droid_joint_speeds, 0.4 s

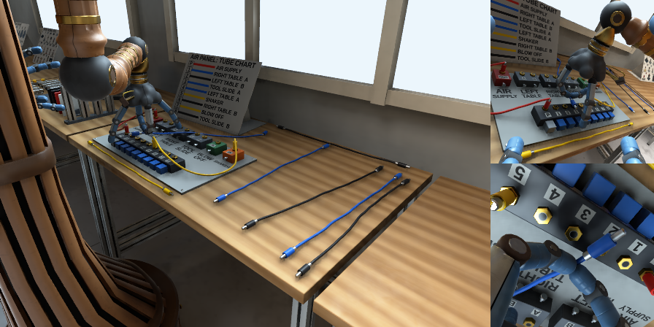R joints -37 -8 -12 103 -2 -95 -30, 331 65 64, 0 0 -100, 21 98 0, 0, tips 0 -8 165, 121 0 174, 0 10 165, -121 0 174. L joints 13 -56 33 98 126 -90 33, 122 298 244, 84 -55 2, -19 -26 95, 195, tips 0 110 179, 110 0 179, 0 -109 179, -109 0 179. Torso joints 623. Camera -220 -1006 505, 63 64 -44, 72 -70 0

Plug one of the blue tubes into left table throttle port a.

[-0.01, 0.00, 0.00, -0.02, 0.00, 0.02, -0.03, 1.00, 0.000, 0.000, 0.000, 0.000, 0.000, 0.000, 0.000, 0.000, 0.000, 0.000, 0.000, 0.000, 0.00, 0.00, 0.00, 0.00, 0.00, 0.00, 0.00, 0.00, 0.000, 0.000, 0.000, 0.000, 0.000, 0.000, 0.000, 0.000, 0.000, 0.000, 0.000, 0.000, 0.000]
